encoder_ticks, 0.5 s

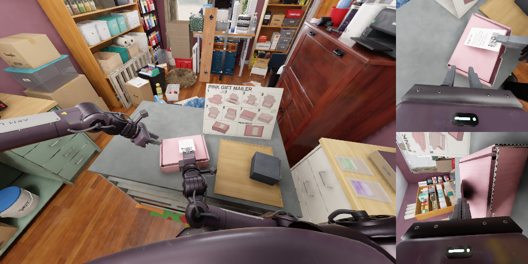R joints 8 16 -70 110 71 -35 -94, 481 -13 116, 94 2 -34, -34 -1 -94, 0. L joints 106 50 -123 101 -34 15 -103, 546 127 143, 21 -53 -83, -93 -36 -1, 30. Torso joints 790. Base. Head -9 49. Camera 133 -9 648, 65 -10 -75, -15 -99 0
2136,2227,1254,3304,2858,1655,981,0,3253,2611,644,3200,1666,2221,878,30,790,0,0,2048,1951,2603

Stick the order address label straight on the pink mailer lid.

2117,2236,1251,3276,2836,1685,1023,0,3254,2612,644,3199,1666,2221,878,30,789,0,0,2048,1952,2603
